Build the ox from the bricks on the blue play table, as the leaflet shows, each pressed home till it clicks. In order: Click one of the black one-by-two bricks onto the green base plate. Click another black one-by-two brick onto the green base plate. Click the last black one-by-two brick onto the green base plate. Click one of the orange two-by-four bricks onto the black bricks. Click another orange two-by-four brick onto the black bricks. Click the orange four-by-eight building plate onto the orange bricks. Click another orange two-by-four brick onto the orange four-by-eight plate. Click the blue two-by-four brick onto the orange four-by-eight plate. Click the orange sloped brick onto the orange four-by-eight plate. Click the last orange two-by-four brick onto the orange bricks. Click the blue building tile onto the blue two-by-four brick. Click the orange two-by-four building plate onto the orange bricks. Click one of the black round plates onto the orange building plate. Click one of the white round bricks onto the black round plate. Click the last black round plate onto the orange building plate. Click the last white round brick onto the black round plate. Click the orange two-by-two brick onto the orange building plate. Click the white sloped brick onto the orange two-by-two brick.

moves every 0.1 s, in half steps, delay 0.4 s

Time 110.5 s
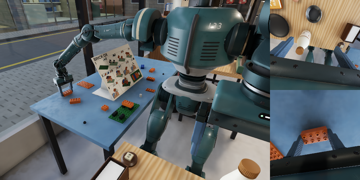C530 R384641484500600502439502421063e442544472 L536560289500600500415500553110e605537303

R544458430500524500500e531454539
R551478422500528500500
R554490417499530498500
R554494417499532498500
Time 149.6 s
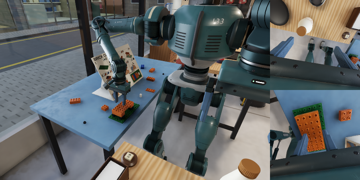C530 R481627432502600499414502551040e452537490 L548560310500600500416500554110e617537324

R420480512500478500500
R416480512500476500509
R412486518500474500500
R410490525500474500504
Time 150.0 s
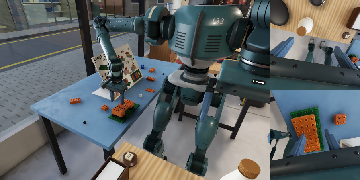C530 R473625433502600500411502545056e455535497 L548560310500600500416500554110e617537324

R411494529500474500500
R415498534501474502500
R417500537501474502500
R418500538500474500505
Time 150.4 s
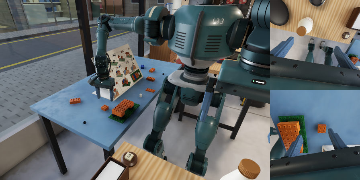C530 R455621436502600500404502529073e459534503 L548560310499600500416500554110e617537324

R418502541500474500500
R418504544498474501500
R418506544500474503500
R419508543501474502505
